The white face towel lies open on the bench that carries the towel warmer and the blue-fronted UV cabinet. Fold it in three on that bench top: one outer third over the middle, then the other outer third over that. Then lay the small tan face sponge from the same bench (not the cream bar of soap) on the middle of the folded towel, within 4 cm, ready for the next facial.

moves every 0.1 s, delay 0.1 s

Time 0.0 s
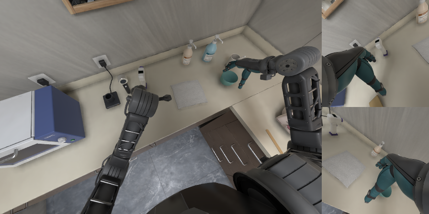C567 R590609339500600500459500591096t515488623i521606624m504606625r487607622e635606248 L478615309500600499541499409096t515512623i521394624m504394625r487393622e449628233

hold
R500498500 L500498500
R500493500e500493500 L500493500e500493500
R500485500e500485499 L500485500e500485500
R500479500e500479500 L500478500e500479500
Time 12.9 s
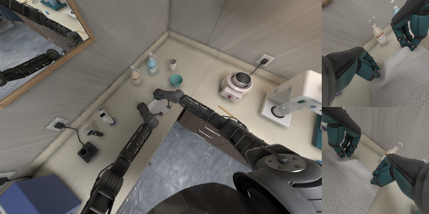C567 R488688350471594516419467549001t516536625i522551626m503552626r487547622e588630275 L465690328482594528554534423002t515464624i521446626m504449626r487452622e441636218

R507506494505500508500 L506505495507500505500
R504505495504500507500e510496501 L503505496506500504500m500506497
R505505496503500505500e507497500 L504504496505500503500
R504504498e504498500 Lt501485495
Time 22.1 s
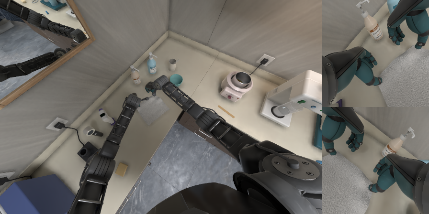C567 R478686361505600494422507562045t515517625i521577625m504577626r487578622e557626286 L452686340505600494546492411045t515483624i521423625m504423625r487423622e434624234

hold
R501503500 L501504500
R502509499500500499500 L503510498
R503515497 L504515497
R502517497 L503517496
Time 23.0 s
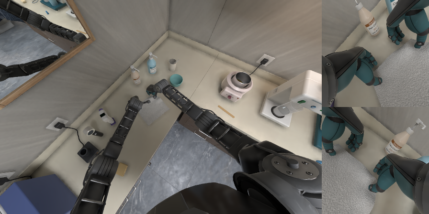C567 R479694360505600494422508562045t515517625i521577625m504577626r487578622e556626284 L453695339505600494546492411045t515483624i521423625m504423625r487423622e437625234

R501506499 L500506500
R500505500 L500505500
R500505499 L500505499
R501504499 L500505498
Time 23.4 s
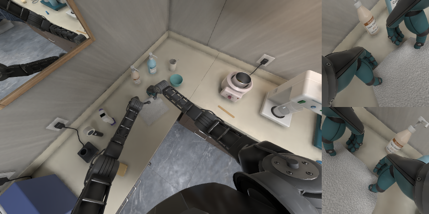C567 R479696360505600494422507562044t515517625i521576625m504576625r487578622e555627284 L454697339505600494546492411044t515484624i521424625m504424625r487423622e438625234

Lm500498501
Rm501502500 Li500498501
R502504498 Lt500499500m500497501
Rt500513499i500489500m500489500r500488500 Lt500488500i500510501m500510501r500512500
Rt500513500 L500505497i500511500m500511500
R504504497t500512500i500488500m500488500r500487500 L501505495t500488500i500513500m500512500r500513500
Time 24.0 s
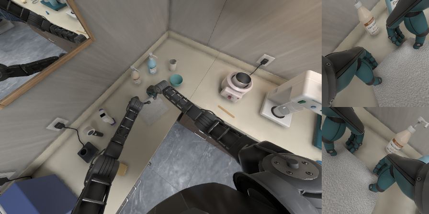C567 R478696360504600495422507562035t515522625i521572626m504571625r487572622e555627284 L453697339505600495546493411037t515479625i521427626m504428626r487429622e438625234

R506503495t500502500i500499500m500500499r500495500 L503505492500500500500t500496500i500508499r500506500
R506503495501500502500t500507498i500497499m500498499r500495500 L502504492502500502500t500496500i500505500m500504500
R506502495503500504500t501510497i500495498m500497499r500496500 L502503492504500503500t501497500
R507501493508500509500i499493498 L503503491510499506500t500501500i500501500m501500500r500503500
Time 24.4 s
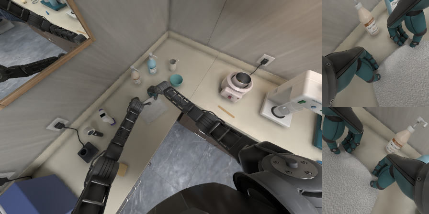C567 R480696360504600495422506562021t515530624i521566625m504566625r487563622e557628283 L454697338504600496546495411019t515471624i521437626m504437625r487437622e438626232

R507499492513500516500 L504501490518499510500t501497499i500504498m500502499r500506500
R509499492516500521500m500499500 L505501488523500512500t501493498i500507498m500504499r500506500
R509499493517500522500t500502500i500498500m500499500r500499500 L505501488524500512500t501492498i500507498
R507498495513500516500t500502500 L504501491518500509500
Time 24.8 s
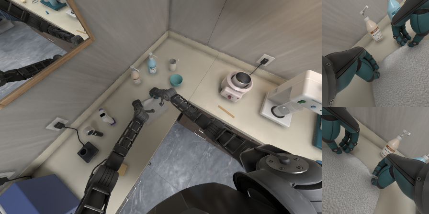C567 R482695357480597514424476560008t516538622i520561624m504562624r487560622e568634274 L455696335490597522545525414007t516463622i521442624m504440625r487443622e436632223

R505499497t500502500i500497500m500498500r500499500 L503500496i500504499r500501500
R499499501498500497500t500503499i500496499m500498500r500498500 L499500502497500498500m500502500r500502500
R495500504490500488500m500498500 L496500506486500493500t500501501i500502500m500501500e496492515
R493500506486500483500t500503499i500496499m500498500r500498500 L495500508480500490500t500502501i500501500e496487522
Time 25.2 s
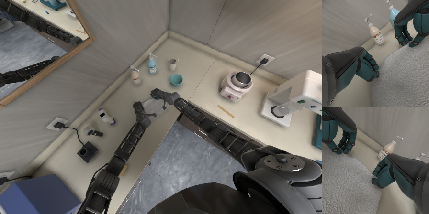C567 R483695357475595518425469559005t515540622i521559624m504560624r487558622e574636270 L456696335487595528544531416004t515461622i521444624m504442625r487445622e436634219

R494500507485500482500 L494501508479500489500t500502501r500501500
R496501504489500486500 L497502505484500492500t500502501r500501500
R498500501495501493500r500499500 L499501502492500496500t500502501i500499501
Rt500501500i500499500 Lt500502501
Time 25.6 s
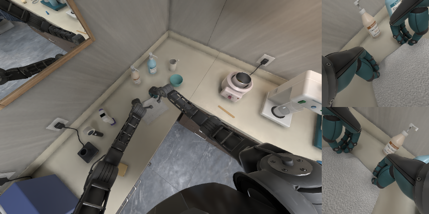C567 R481695358496600501422496562004t515539622i521558624m504559624r487557622e563632278 L455696336499600503546503411006t515464623i521444624m504442625r487446622e436629228

R500501498499500499500t500499501 Lr500501500
Rt500498501i500501500
R500500500t500497501i500501500r500499500 Lm500501500
Ri500501501m500500501 Lr500501500
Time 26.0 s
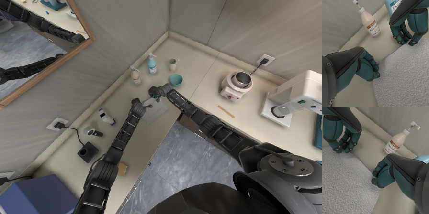C567 R481695358498600500422498562006t515538623i521558624m504559624r487556622e562631279 L455696336500600503546502411007t515465624i521444625m504442625r487447622e436629229

Rt500497501m500501501
hold
Rr500499500
hold
Rt500501500i500499500m500499500 Lt500499500i500501500m500502500
Rt501506499i500496499m500498499 Lt500495499i500504499m500503500
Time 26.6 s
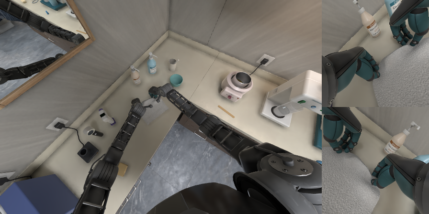C567 R481695358497600500422498562009t515535624i521559625m504559625r487554622e562631279 L455696336500600503546502411007t515464624i521444625m504442625r487448622e436629229

Rt501509497i500494498m500496498 Lt501491497i500506498m500504499
Rt501509497m500497499 Lt501490497i499506498m500504499r500501500
Rr500499500
hold
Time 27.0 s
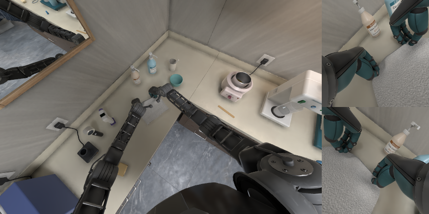C567 R481695358498600500422498562003t516539623i521557625m504557625r487554622e562631279 L455696336500600503546502411000t516458622i521448624m504446624r487449622e436629229

R500500500m500498499 Lr500501500
Li500504499
R500499500 L501500499m500502500
R501498499 L501498499r500501500
R502496498 L502497498t501495499
R503494497 L502494497
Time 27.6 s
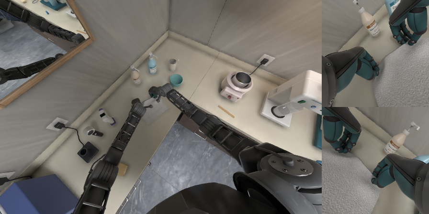C567 R481695358497600500422498562003t516539623i521557625m504557624r487553622e562631279 L455696336500600503546503411000t515458622i521448624m504448624r487450622e436629228

R502493496 L503493496i500505498m500501499r500501500
R502496497 Lt500501502i500503501m500503501r500503500
Lt500500502
Lt500499501i500502500m500501501r500498500
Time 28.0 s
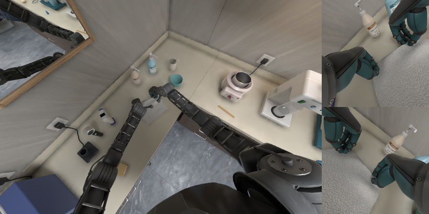C567 R482693356497600500422498562003t516539623i521557625m504557624r487553622e564632278 L456694335500600503546503412000t515458623i521448625m504449624r487451622e436629227

L500499500t501496499i500504499
Li500502499
Lt501496499
L500500500t501496499
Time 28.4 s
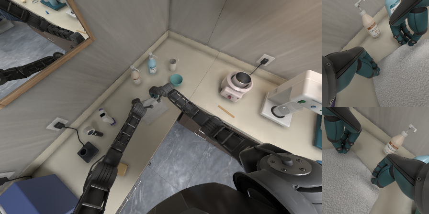C567 R483693356497600500422498562003t516539623i521557625m504557624r487553622e565632278 L456694335500600503547503412000t515459625i521449626m504450625r487450622e435630227

Lt501496499i500503499m500501499
hold
hold
Lt500496499
hold
hold
Lt501496499
hold
hold
hold
hold
hold
hold
hold
hold
hold
hold
hold
hold
hold
hold
hold
hold
hold
hold
hold
hold
hold
hold
hold
hold
hold
hold
hold
hold
hold
hold
hold
hold
hold
hold
hold
hold
hold
hold
hold
hold
hold
hold
hold
hold
hold
hold
Lt500497499
hold
hold
hold
Lt501496499
hold
hold
hold
hold
hold
hold
hold
hold
Lt500497499
hold
hold
hold
hold
Lt501496499
hold
hold
Lt501497499
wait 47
Rt500505499i500497499m500499500r500501500 Lt500498499i499502499m500499500r500498500
Rt500496500i500504500m500506500r500509500 Lt500507500i500493500m500490501r500491500
Rt499484502i500515501m500515501r500514500 Lt500519500i500483501m499478502r500484500
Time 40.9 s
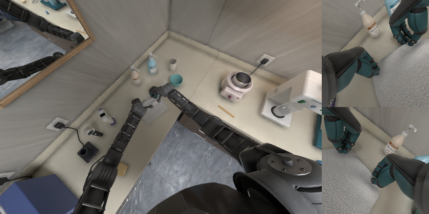C567 R482693356497600500422498562003t516539623i521557625m504557625r487553622e565632278 L456694335500600503547503412000t515458625i521448626m504450625r487449622e435630227

Rt499478502i500519501m500518501r500518500 Lt501523500i501477500m500476501r500481500
Lt500519500i500482499m501484499r501487500
Rt500490500m500507500r500511500 Li499490499m501492499r501489500
Lr500493500
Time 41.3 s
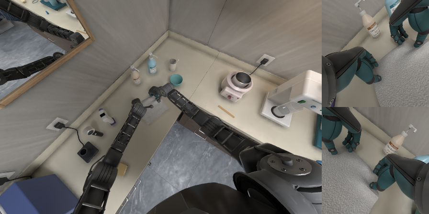C567 R482693356497600500422498562039t515521625i521575626m504575626r487571622e565632278 L456694335500600503547503412038t515479625i522427626m504426626r487430622e435629227

hold
Li500499500
hold
R500499499 L500499500
hold
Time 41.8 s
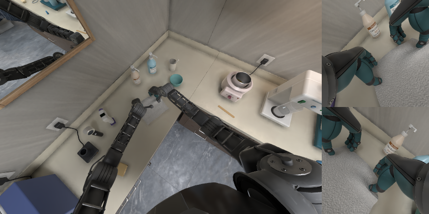C567 R482693356497600500422498562045t515517624i521577626m504577625r487577622e565632278 L456694335500600503547503412045t515483625i521423625m504423626r487423622e435630227

R500498500 L500497499
R500495501 L500495499
R501490499 L501491498
R506483493 L505484494
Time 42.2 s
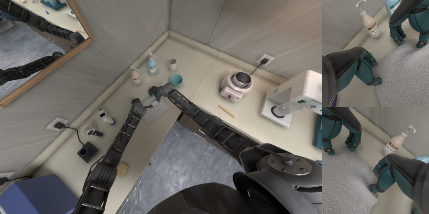C567 R482691356497600500422498562045t515517624i521577626m504577625r487577622e565632278 L456692334500600503547503412045t515483625i521423625m504423626r487423622e435630227

R513481484500502501500 L512481485501499500500
R523486472499505503500 L521486472503496499500
R530495463499508505500 L528494463504493498500
R532501461499510505500 L530500460504492497500e506516470
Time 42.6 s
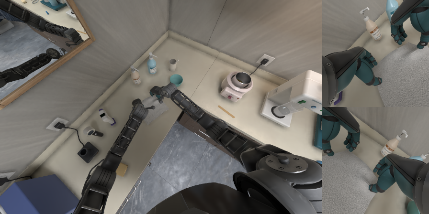C567 R488684350495600500424496565045t515517624i521577626m504577625r487577622e573635272 L461686329500600505549504413045t515483625i521423625m504423626r487423622e434633221

R530502464499509505500 L528502463505492498500e507513472
R525502470499508505500 L523502469504493498500
R522502475499507504500 L520502474503495498500
R516502481499505503500 L515502480502496499500
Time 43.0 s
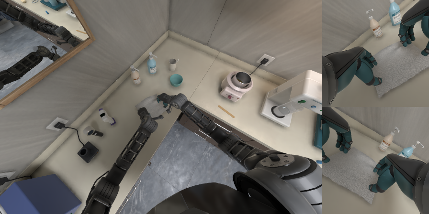C567 R500685335488599500434492574045t515517624i521577626m504577625r487577622e588639256 L472686313503599512558508419045t515483625i521423625m504423626r487423622e437638209

R511501486499503502500 L510501487502497499500
L505500495
L502500499500500500500
hold
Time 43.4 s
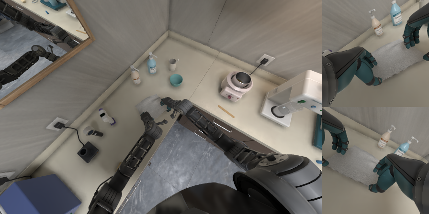C567 R505685329485599500438491578045t515517624i521577626m504577625r487577622e593639248 L477686307504599515562509422045t515483625i521423625m504423626r487423622e439640204

R500501500500500500500 L500500500
hold
hold
R499502500 L500502501
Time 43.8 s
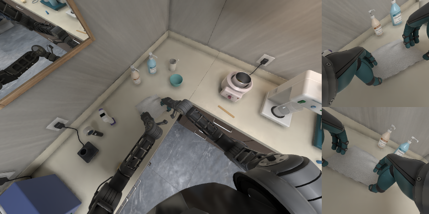C567 R505685329485599500438491578045t515517624i521577626m504577625r487577622e593639248 L477686307504599515562509422045t515483625i521423625m504423626r487423622e439640204

R498508501 L499508502
R497513502 L499514502
R497516503 L499517502
R498515503 L499516502
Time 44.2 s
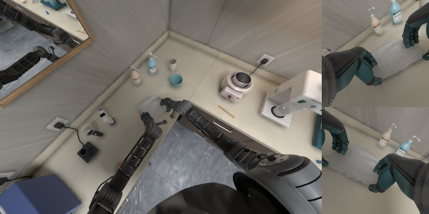C567 R504688330485599500438491578045t515517624i521577626m504577625r487577622e592639248 L477689308504599515562509422045t515483625i521423625m504423626r487423622e440640204

R499514502500501500500 L500514502
R499511501 L500511501
R499509500 L500508501
R499506500 L500506501
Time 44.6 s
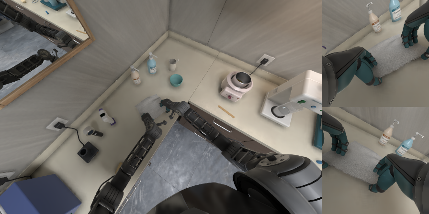C567 R503694331485599500439491579045t515517624i521577626m504577625r487577622e590640248 L477695309504599515562509422045t515483625i521423625m504423626r487423622e441640205

R499505500 L500505501
R499504499 L499506500t501499500
R500505499 Lt502499500
L499506499t503498500
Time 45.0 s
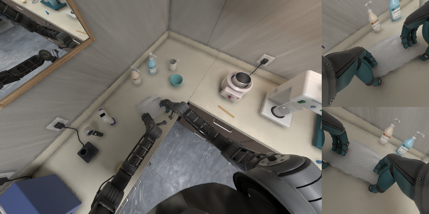C567 R503696331485599500439491579047t515516624i521577626m504577625r487577622e589640248 L477696309504599515562509422047t513485624i521423625m504423625r487423622e441640205

Rt501502500
Lt504497500
Rt500511500i500489500m500490500r500490500 Lt503490500i500510500m500510500r500510500
Rt500513500i500487500m500488500r500487500 L499506499t502488500i500512500m500512500r500513500
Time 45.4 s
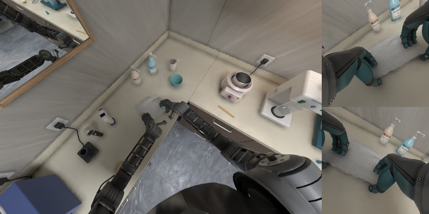C567 R503696331485599500439491579047t515515624i521577626m504577625r487577622e589640249 L477696309504599514561509422047t513485624i521423625m504423625r487423622e441640205

R499504499i500488500m500488500r500488499 L498506500t502488500i500512500m500512500r500512499
R498504501t500513500m500495500 L496506502t502487500m500506500
R497504502499500500500t500502499i500497499r500493500 L495505502500499500500t502498500i500502500m500501500r500505500
R497503502497500498500t501506498i500494498m500497499r500493500 L495505502497500498500t501493499i500504499m500502500r500506500
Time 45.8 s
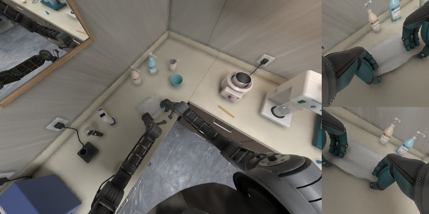C567 R503696332485599500439491579023t515526625i521563626m504564625r487564621e588640249 L476696310504599514561509422027t514478625i521436626m504436625r487436621e442640206

R496502504493500494500t501511497i500491498m500496499r500493500 L494504504493500495500t502487497i500507498m500504499r500506500
R495500506485500489500t501512498m500497500 L492502506486500490500t502485497i500507498
R494499507479500485500t501508498 L492501506480499485500m500502500r500502500
R494499508477500482500t501505499i499497499m500499501r500499500 L491500507477500482500t500494499i500504500r500501501
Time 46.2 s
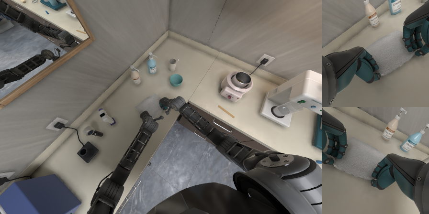C567 R501695333496599485439509578007t515535622i521555624m504559623r487556621e584640255 L475696312515599500562491422010t516467623i521443624m504442623r487444621e441639209

R495498506481500484500t500501500i500498500r500498500 L494500506480500484500i500503500m500500501r500501501
R497497502489500491500t500498501i500500501 L497499502489500491500t500498500m500500502r500501501
R501499497499500500500t500497501m500501501 L502499497500500499500t499500500i500501500r500502500
R505501493510500508500m500500501r500498500 L504501493510500508500t499504501i500499501
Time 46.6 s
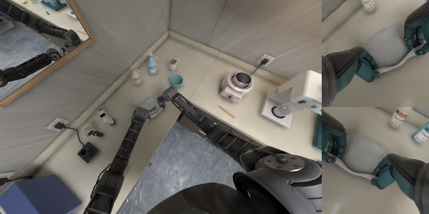C567 R500694335513593465442536573006t516536623i521554624m504558624r487554621e572636269 L474695313532593480558464427004t516464622i521446624m504443623r487445622e443636218

R507502492517500513500 L506502492517500514500t499503501i500500501r500503500e495508478
R506502492519500515500t500498501 L507502492519500515500
R505502494517500513500 L505502494517500513500t500501501
R503501497510500508500r500499500 L503502496t500501501m500500501r500501500
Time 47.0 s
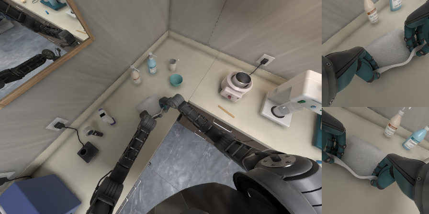C567 R502695332496599486439508579009t515533624i521554625m504558625r487552621e582639259 L475696311514599502562492422007t515467623i521446625m504444624r487448622e441639211

L501501499503500502500r500501500
hold
Lm500500501r500502500
hold
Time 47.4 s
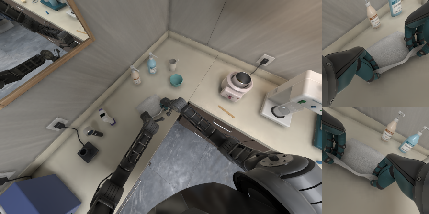C567 R502695332491599492438501579009t515532624i521554625m504558625r487551621e586640254 L475696311510599507562499422007t515468624i521446625m504445624r487449622e441640208

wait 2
Lt500499500i500501500
Rt500504499i500498500m500499500 Lt500495499i500503500m500501500
Lt501490497i500506498m500503499
Ri500498500 Lt501489497i500506498r500501500
Rt500503500i500498500m500499500r500499500 Lm500503499
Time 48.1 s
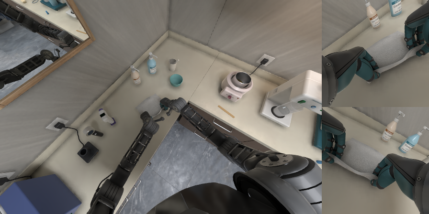C567 R502695332491599492438501579006t515534623i521553625m504557625r487551621e586640254 L475696311510599507562499422002t515465623i521448625m504446624r487451622e441640208

hold
Rm500498500 Li499505498
Rt500503499i500497499m500497500r500498500 Lr500501500
hold
R499499500t500504499 L500499500
R499497501 L499497501
R498494503 L498495503t500495499i500504499m500502500
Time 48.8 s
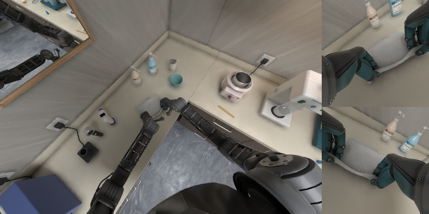C567 R502695332491599492438501579003t516535624i521552625m504555625r487549621e585640254 L475696311510599507562499422001t515464623i521448625m504447624r487452622e441640208

R497493504r500499500 L497493504t500498500i500502500m500500501
R497494503i499497499 L498494503
Lt500496499i500503499m500501500r500501500
Li500504499m500502499
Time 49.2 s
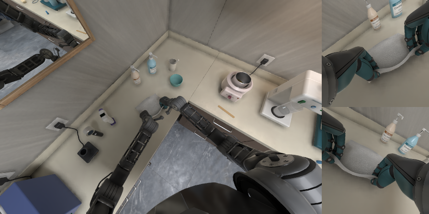C567 R501692334491599492438501579002t516536624i521552625m504554625r487548621e585639255 L474693312510599507562499422002t515464624i521448625m504447625r487452622e441639209

Rm500499500
hold
hold
R499493504498499498500t500504499 L498492502498500499500
R497485508495499496500 L495485505496500497500
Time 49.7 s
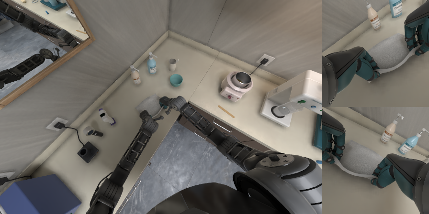C567 R501692333491599492438501579002t515536624i520552625m504553625r487548621e585639255 L474693312510599506562499422001t515465624i521449625m504448625r487453622e441639209

R492482513491500494500 L490481511493500494500
R489486514488500491500 L488484514489500491500
R487492515486500489500 L487490515486500489500
R488497517485500488500t500505499i500496499m500499500 L487497516485501488500
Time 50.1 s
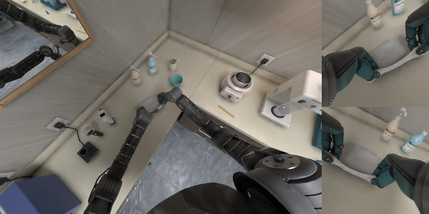C567 R498686338502598478439519577002t515536624i520551625m504553625r487548621e578637265 L471687316520598494561483423001t515465624i521449625m504448625r487453622e440637214

R488504516485500488500t500504499i500497499r500499500 L488504516485501488500
R489510514486500489500t500505499i500496499 L489510515485500489500t500495499e500482532
R491514511487500490500t501507498i500495498m500499499 L491514512487500490500t500493498i499504499m500502500e498481530
R493515508489500491500t501508497i500494498 L492515509489500491500t500492498e497481526
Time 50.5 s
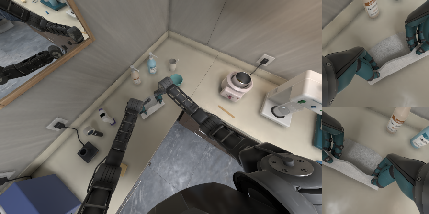C567 R494688344518589458444544570001t515536624i521551625m504552625r487547621e562631280 L467689321536589473556456429001t515465624i521449625m504449624r487453622e440631226

R496510504t501510497m500498499 L495510504t501491497i499506498m500503499e497488516
Rt501510497i499493498 Lt501489497i500507498m500503499
Rt501509497i499494498 L501501499500500500500t501490497i500506498
R501501500500500500500t500505499i499496499m500500501 Lt500494499i500504499m500501500
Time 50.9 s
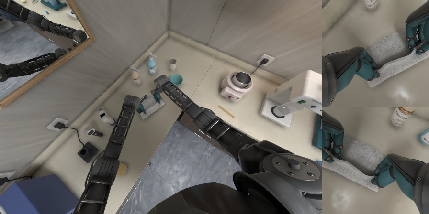C567 R492691345523584451447553566000t515537624i521550625m504551624r487547621e553625286 L465692323542585467553448433000t515464624i521450626m504450625r487453622e439626233

Rt500504499 Lm500502500
Ri500496499
Rt501506499m500499500 Lt500493498i500504498
hold
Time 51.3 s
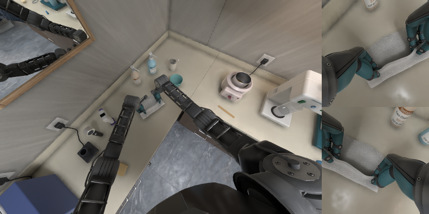C567 R492691345523584451447553566000t515536624i521551626m504551625r487547621e553625286 L465692323542584467552448433000t515465625i521450626m504450626r487453622e439626233

Ri500495498 Lt500492498m500502499
Rt501507498m500498499 Li499504499m500503499
Rt501506498i499496498m500499499r500501501 Lt500492498i499502499m500502499r500499500
Rt500498500i500504501m500507501r499510502 Lt500500499i500493501m500493500r499491501
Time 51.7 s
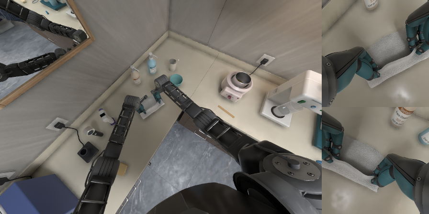C567 R492691345523584451447553566000t515537624i522551626m504551625r487547621e553625286 L465692323542585467553448433000t515465625i521451625m504450626r487453622e439626233

R500500500500501499500t500486500i500518501m500517501r498525502 Lt500512500i500483502m500481501r499481501e496498502
Rt500480500i500523499m500520500r500524500 Lt500519500i500477500m500478500r500473500
R499499501501500500500i499520499m500514499 L499499501m501485499r500481499e494497502
R499498502503500502500i499512499m500512500r502509498 L498499502502499502500i500487498m500489499r501491499e494499499
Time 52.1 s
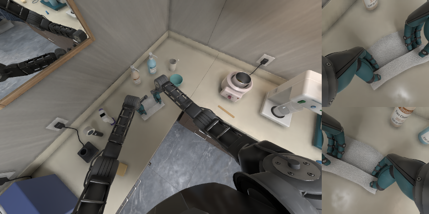C567 R492691345523584451448553567031t515523624i522569626m504568625r486570623e553625286 L465692323542584467553448433031t515477625i521432627m504431626r487431623e438625234

R498498502505500504500m500507500r501506499 L498498502505499504500r501495499
R498497502506500505500 L499497502506500505500i500497500
R498496503507500506500t500499500e516506496 L498496503507500506500m500498500
R496494506508500507500e519504498 L496494505509500506500
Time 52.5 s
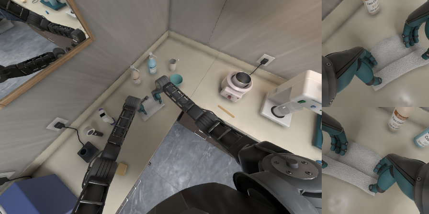C567 R492691346519588456446547570045t515517624i521577626m504577625r488577621e556627284 L464691324538588472555454431045t515483625i521423625m504424625r488424621e436626232

R495493507509500507500e516504497 L496493506509500506500r500499500
R494493507508500507500 L494493507508500506500
R492492509508499506500 L492492510507501507500
R488491513510496506500 L490492513508503508500
